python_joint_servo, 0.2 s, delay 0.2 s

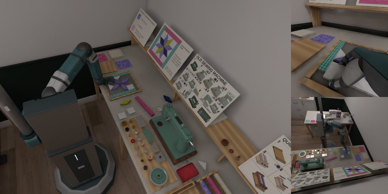R joints 52 63 109 -41 49, 445 -431 23, 57 1 -82, 1 -100 0, 34, tips 15 13 125, 15 81 126, 7 44 68. Torso joints 687. Base. Camera -788 -116 1247, 57 -33 -75, -44 -90 7
arm.servo_j([0.904, 1.100, 1.899, -0.714, 0.864])
arm.gripper.move(0.034)
arm.move_thumb(0.015, 0.013, 0.125)
arm.move_index(0.015, 0.081, 0.126)
arm.move_middle(0.007, 0.044, 0.068)
torso.move(0.687)
base.move(0.000, 0.000, 0.000)

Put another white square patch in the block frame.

arm.servo_j([0.902, 1.099, 1.899, -0.714, 0.865])
arm.gripper.move(0.040)
arm.move_thumb(0.015, 0.010, 0.125)
arm.move_index(0.015, 0.084, 0.126)
arm.move_middle(0.007, 0.044, 0.070)
